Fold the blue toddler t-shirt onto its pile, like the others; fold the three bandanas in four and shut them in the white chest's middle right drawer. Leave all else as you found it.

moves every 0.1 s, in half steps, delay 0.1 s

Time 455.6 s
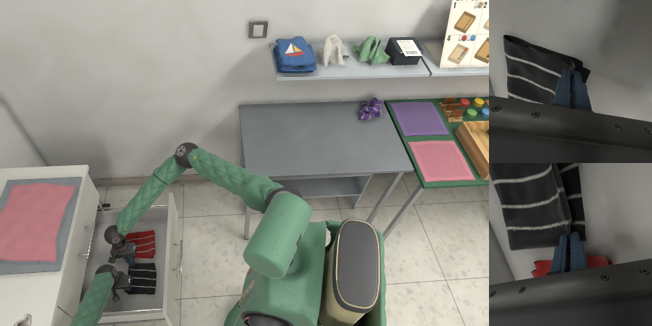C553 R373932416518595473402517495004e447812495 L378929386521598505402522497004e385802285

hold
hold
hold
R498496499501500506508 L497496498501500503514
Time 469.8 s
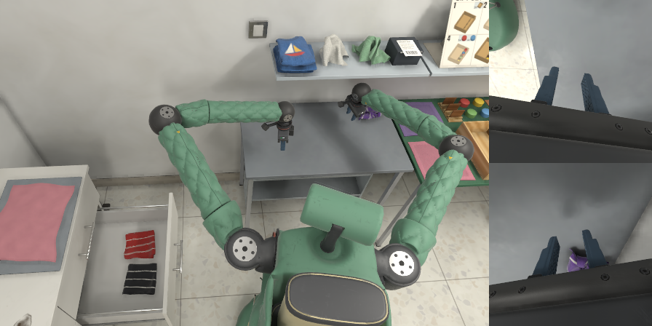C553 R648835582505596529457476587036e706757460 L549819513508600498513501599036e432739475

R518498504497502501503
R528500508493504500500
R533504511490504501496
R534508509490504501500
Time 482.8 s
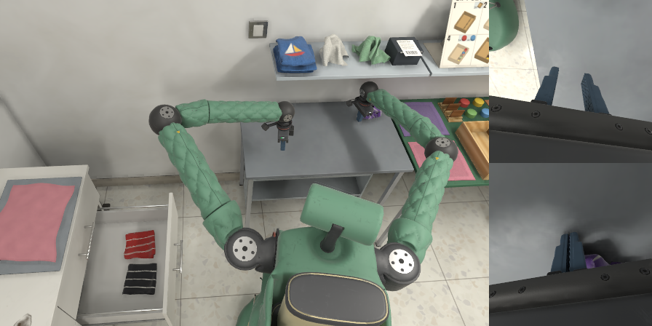C553 R663848588504599509464493593002e700767467 L549819513508600498513501599036e432739475

R482462484507504516500e512498491
R481464481507504519500
R480466478506504520500
R478470475506502520500
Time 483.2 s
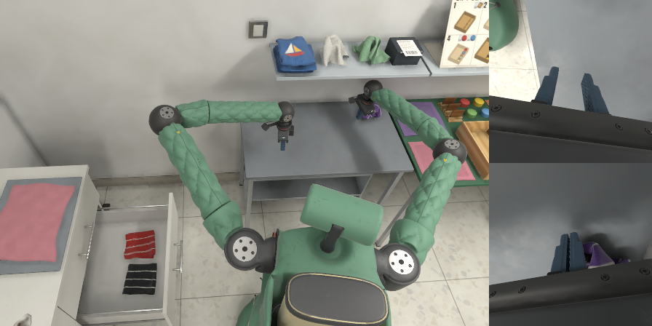C553 R660841585494599514468485593002e706765462 L549819513508600498513501599036e432739475

R477474472507502519500
R476478466507502519500
R475478464506502520500
R481484467506502518500
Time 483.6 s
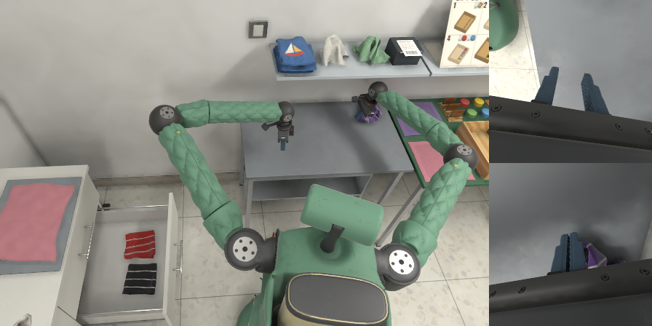C553 R654835580481596519472476593002e714765455 L550819513508600498513501599036e432739475

R485488474504502512500
hold
R496496495501500503500
hold
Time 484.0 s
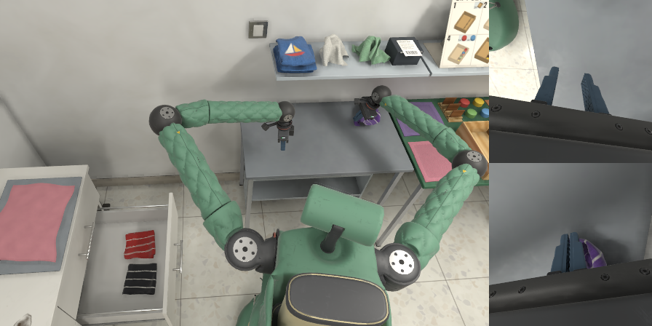C553 R651833575472593523476470592002e720767450 L550819513508600498513501599036e432739475

hold
R493494484501500503500
R486490470500502507500
R481484455499502509500
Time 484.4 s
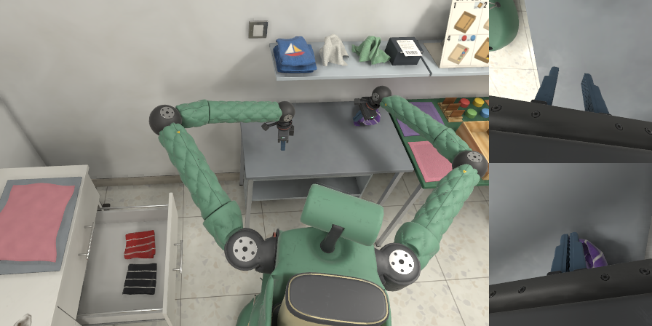C553 R651833573471593523476470592002e721767449 L550819513508600498513501599036e432739475

R477480446500502512500e523506479
R473476441501502514500e525506475
R472474443498502515500e522508476
R470472446498502515500e517506480
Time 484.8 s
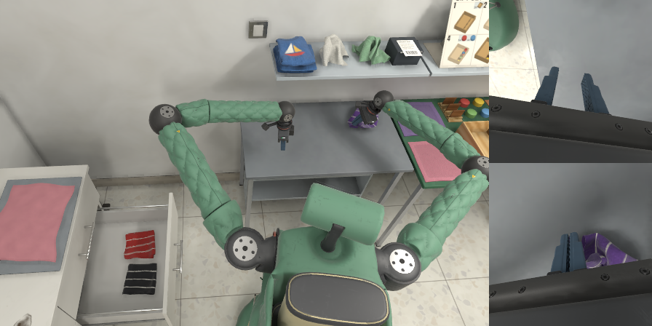C553 R646830563464590524481468593002e728767442 L550819513508600498513501599036e432738475

R471466452499502513500e516506482
R474462451498502511500e511500486
R473458453498502508500e510500487
R472452454498500508500e509500489
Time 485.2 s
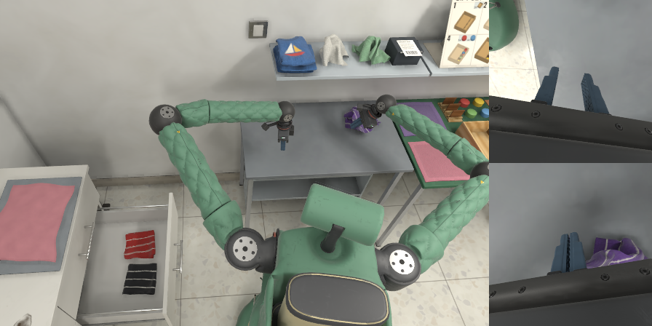C553 R640823552456587523485467593002e733766435 L550819513508600498513501599036e432739475

R472448457496500510500e504490493
R473448460496502510500e504494493
R474444463498502508500e504496493
R474442463498500508500e499488497
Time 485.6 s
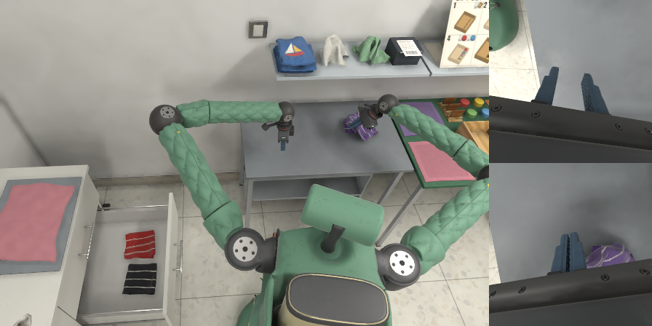C553 R634813543450584522488468594002e736764431 L550819513508600498513501599036e432739475

R473442464498500508500
R472442466498500508500
R471444470496500507500
R471446470497500505500
